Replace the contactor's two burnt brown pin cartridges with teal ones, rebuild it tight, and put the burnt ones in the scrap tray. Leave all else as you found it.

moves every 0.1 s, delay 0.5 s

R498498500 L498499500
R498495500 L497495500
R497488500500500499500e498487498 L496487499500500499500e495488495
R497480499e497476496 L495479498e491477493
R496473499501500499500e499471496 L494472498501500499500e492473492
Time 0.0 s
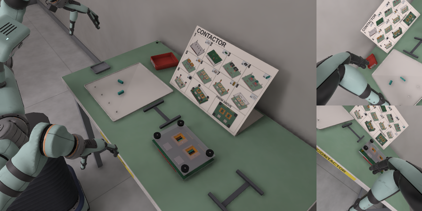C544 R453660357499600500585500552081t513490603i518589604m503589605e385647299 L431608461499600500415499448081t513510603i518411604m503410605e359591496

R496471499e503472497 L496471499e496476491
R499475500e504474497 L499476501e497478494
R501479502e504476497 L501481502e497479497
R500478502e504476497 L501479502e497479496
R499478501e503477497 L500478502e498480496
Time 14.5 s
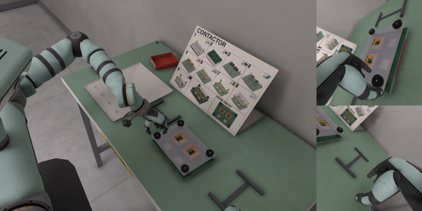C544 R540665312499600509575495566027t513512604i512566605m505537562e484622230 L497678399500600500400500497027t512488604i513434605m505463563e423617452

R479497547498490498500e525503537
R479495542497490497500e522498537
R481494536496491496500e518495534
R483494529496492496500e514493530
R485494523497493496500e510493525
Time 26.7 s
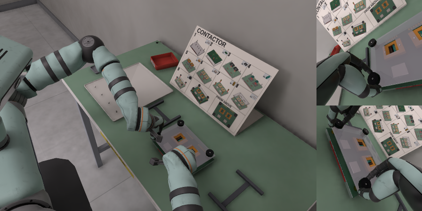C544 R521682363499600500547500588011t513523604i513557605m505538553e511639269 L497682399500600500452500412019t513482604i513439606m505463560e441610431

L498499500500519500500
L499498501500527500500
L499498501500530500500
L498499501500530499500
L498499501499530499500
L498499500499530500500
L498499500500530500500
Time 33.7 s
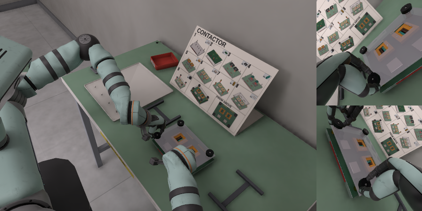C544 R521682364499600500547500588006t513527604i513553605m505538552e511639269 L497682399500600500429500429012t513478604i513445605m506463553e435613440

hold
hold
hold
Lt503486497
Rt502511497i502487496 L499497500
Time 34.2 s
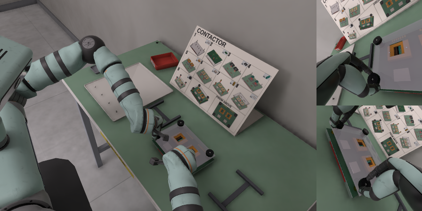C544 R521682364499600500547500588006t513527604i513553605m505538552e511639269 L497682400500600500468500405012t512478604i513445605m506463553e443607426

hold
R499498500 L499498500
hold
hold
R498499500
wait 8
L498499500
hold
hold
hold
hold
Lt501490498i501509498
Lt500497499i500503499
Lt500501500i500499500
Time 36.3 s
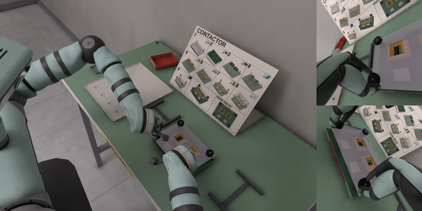C544 R521682363499600500547500588006t514527604i514553605m505538552e511639269 L497682400500600500468500405012t512478604i513445605m506463553e443607426

Lt500502500i500499500
Lt500502500i500499500
Lt500502500i500498500
Lt500503500i500497500
hold
Lm500501504
Lt501500500m500500505
Lm500500506
Lm500500505
Lm500500504
hold
Lm500500502
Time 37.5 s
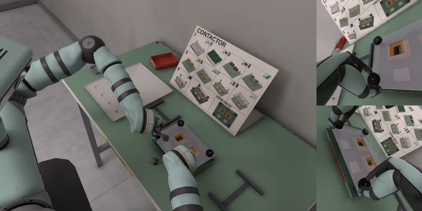C544 R521682363499600500547500588006t514527604i514553605m505538552e511639269 L497682399500600500468500405019t512483604i513440605m506463555e443607426

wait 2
L499498500500503500500
L498498501500514500500
L498499501500525500500
L498499501500530500500
L499498501500530500500
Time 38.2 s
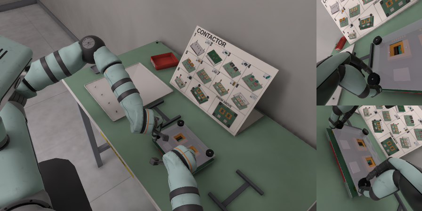C544 R521682363499600500547500588006t514527604i514553605m505538552e511639269 L497682399500600500468500405019t513482604i513439605m506463562e443607426

L499498500500530499500
L498499500500530499500
L498499500499530500500
L498499500499530500500
L499499501500527500500
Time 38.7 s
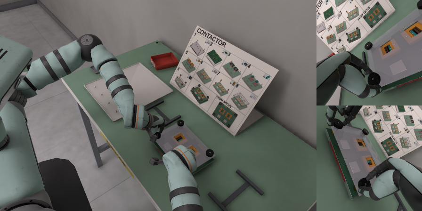C544 R521682363499600500547500588006t514527604i514553605m505538552e511639269 L497682400500600500435500424019t513482604i513439605m506463562e438610435

L499498501500516500500
L499498500
hold
hold
hold
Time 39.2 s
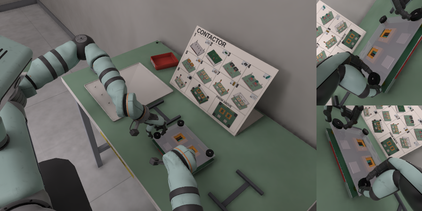C544 R521682363499600500547500588006t514527604i514553605m505538552e511639269 L497682399500600501404500472019t513482604i513439605m506463562e428618448

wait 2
Lt500497500i500504500
Lt500495500i500505500
Li500506500
Lt500496500i500506500
Lt500498499i500504499
Lt500493498i501509497m500500498
Lt501488497i502513496m500500497
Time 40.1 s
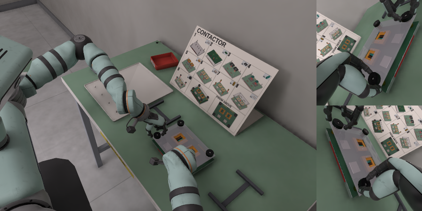C544 R521682363499600500547500588006t514527604i514553605m505538552e511639269 L497682399500600501402500480018t513482604i513440605m506463562e426619450

Lt501487497i502513496
Lt501487497i502514496m500500497
Lm500500497
hold
Lm500500497
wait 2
Lm500500498
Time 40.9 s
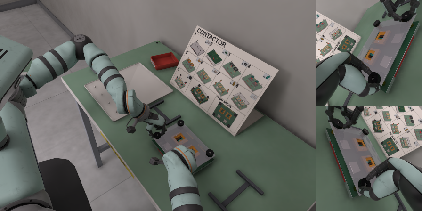C544 R521682363499600500547500588006t514527604i514553605m505538552e511639269 L497682399500600501402500480012t513478604i512445605m506463559e426619450

hold
hold
Lm500499498
hold
hold
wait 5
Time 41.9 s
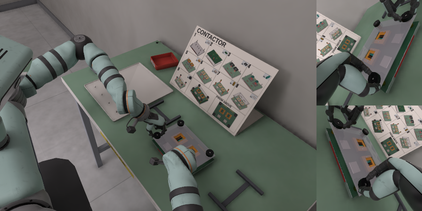C544 R521682363499600500547500588006t514527604i514553605m505538552e511639269 L497682399500600501402500480012t513478604i512445605m506462552e426619450

hold
L498498500500497500500
L498498500500486500500
L498499500500475500500
L499498499500471499500
L499498499500470499500
L499498500500470500500
L499498500500470500500
L499498499500469500500
L499498499501469500500
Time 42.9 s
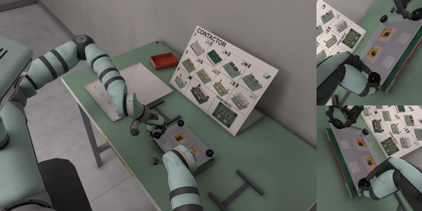C544 R521682363499600500547500588006t514527604i514553605m505538552e511639269 L497682400500600500411500455012t513478604i512445605m506462552e431617445

L499498500501473500500
L498498500500484500500
Lt503486496i502513496
hold
hold
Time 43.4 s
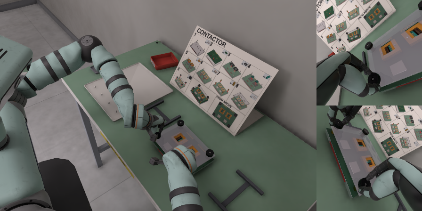C544 R521682363499600500547500588006t514527604i514553605m505538552e511639269 L497682400500600499445500416012t512478604i513445605m506462552e439611434

hold
hold
hold
L498497500t504487497
hold
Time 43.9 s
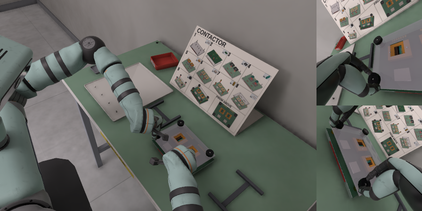C544 R521682363499600500547500588006t514527604i514553605m505538552e511639269 L497682400500600500468500405012t512478604i513445605m506462552e442608427

L498498500
hold
L499498500
hold
hold
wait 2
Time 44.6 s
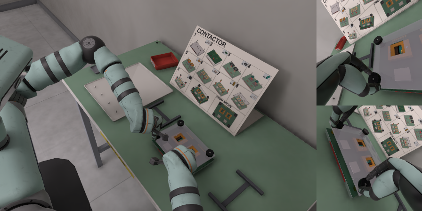C544 R521682363499600500547500588006t514527604i514553605m505538552e511639269 L497682400500600500468500405012t514478604i512445605m506462552e442608427

hold
hold
hold
Lt500487497
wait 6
Lt501491498i502509498
Lt500497499i500503499
Rt500511497i501486495 Lt500501500i500499500
Lt500501500i500499500
Lt500502500i500498500
Lt500502500i500498500
Lt500504500i500497500
Lt500502500i500497500m500500502
Lm500501505
hold
Lm499500505
Lm499500505
Lm500500505
